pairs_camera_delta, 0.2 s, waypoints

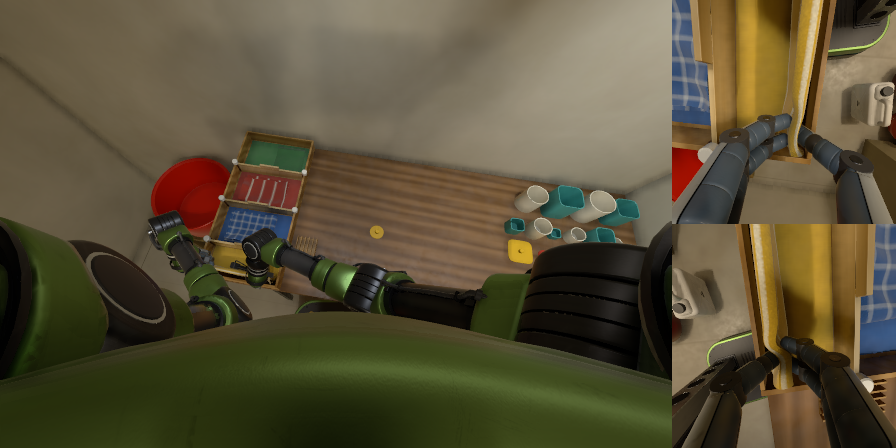R -255 175 932, -16 23 96, 18 -95 26, 0, tips 0 -8 147, 12 5 149, -12 5 148. L -449 139 946, 15 30 94, -18 95 -27, 0, tips 0 16 144, 12 0 146, -12 0 146. Base. Head 0 69. Camera 1015, 0 -36 -93

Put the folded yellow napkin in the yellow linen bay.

R: position x=+1 y=+0 z=+10 rotation rx=-1.6 ry=-0.4 rz=+0.2 grip=+1 thumb thumb_x=+0 thumb_y=+9 thumb_z=-4 index index_x=+0 index_y=-10 index_z=-4 middle middle_x=+0 middle_y=-8 middle_z=-3 | L: position x=+0 y=-1 z=+10 rotation rx=-0.9 ry=-0.3 rz=+0.1 thumb thumb_x=+0 thumb_y=-8 thumb_z=-3 index index_x=+0 index_y=+7 index_z=-3 middle middle_x=+0 middle_y=+7 middle_z=-3 | base forward=+0 left=+0 turn_left=+0.0 | head pan=+0.0 tilt=-0.1
